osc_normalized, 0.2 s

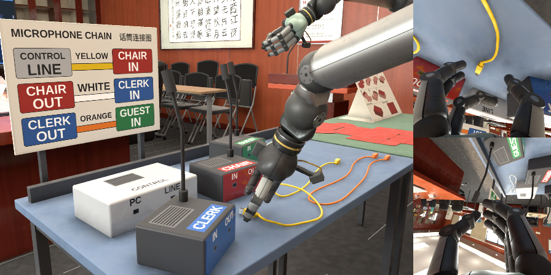R 692 -109 1157, 66 45 -60, -69 68 -25, 4, tips 0 -12 145, 23 10 147, 0 10 147, -23 10 147. L 546 402 825, 43 -11 -89, -10 98 -17, 75, tips 0 52 145, 23 -37 146, 0 -41 147, -23 20 112. Base. Camera 304 1112 1135, 44 -87 -22, -89 -45 0

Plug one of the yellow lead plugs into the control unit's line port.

[0.001, 0.002, 0.000, 0.000, 0.000, 0.000, 0.93, 0.000, 0.000, 0.000, 0.000, 0.000, 0.000, 0.000, 0.000, 0.000, 0.000, 0.000, 0.000, 0.040, 0.019, 0.000, -0.004, -0.017, -0.193, -0.21, 0.000, 0.000, 0.000, 0.000, 0.000, 0.000, 0.000, 0.000, 0.000, 0.000, 0.000, 0.000, 0.000, 0.000, 0.000]
